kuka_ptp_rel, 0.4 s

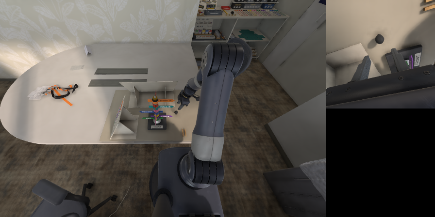R joints 4 48 92 23 43 -112, 501 28 132, 0 27 -96, -100 0 0, 50. Torso joints 545. Base. Head 0 56. Camera 12 153 818, 56 0 -83, 0 -100 0

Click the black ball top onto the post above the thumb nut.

PTP_REL {A1 -1.48, A2 5.76, A3 -0.74, A4 1.96, A5 -4.91, A6 -1.38}
